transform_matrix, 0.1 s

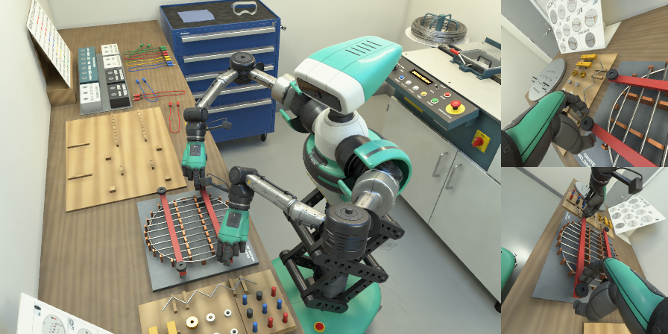R 466 -146 62, 1 -1 -100, 34 94 -1, 39, tips 15 20 124, 24 74 126, 7 74 125, -10 40 66, -22 39 60. L 476 174 64, 1 -2 -100, -57 -82 1, 40, tips 15 -19 124, 24 -74 126, 6 -74 126, -10 -40 66, -21 -39 60. Base. Camera 689 890 965, -28 -73 -63, -94 35 1
right matrix: -0.940 0.342 0.005 0.466 0.342 0.940 -0.010 -0.146 -0.008 -0.008 -1.000 0.062; gripper: 0.039; thumb: 0.015 0.020 0.124; index: 0.024 0.074 0.126; middle: 0.007 0.074 0.125; ring: -0.010 0.040 0.066; little: -0.022 0.039 0.060
left matrix: 0.824 -0.566 0.009 0.476 -0.566 -0.824 -0.018 0.174 0.018 0.009 -1.000 0.064; gripper: 0.040; thumb: 0.015 -0.019 0.124; index: 0.024 -0.074 0.126; middle: 0.006 -0.074 0.126; ring: -0.010 -0.040 0.066; little: -0.021 -0.039 0.060
base: 0.000 0.000 0.000

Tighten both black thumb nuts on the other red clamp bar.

right matrix: -0.994 -0.108 0.000 0.467 -0.108 0.994 -0.003 -0.144 0.001 -0.003 -1.000 0.062; gripper: 0.032; thumb: 0.015 0.024 0.124; index: 0.023 0.070 0.125; middle: 0.006 0.070 0.125; little: -0.021 0.039 0.059
left matrix: 0.989 -0.148 0.000 0.476 -0.148 -0.989 -0.004 0.175 0.001 0.004 -1.000 0.064; gripper: 0.033; thumb: 0.015 -0.024 0.124; index: 0.024 -0.071 0.126; middle: 0.006 -0.070 0.125; ring: -0.010 -0.040 0.065; little: -0.022 -0.039 0.059
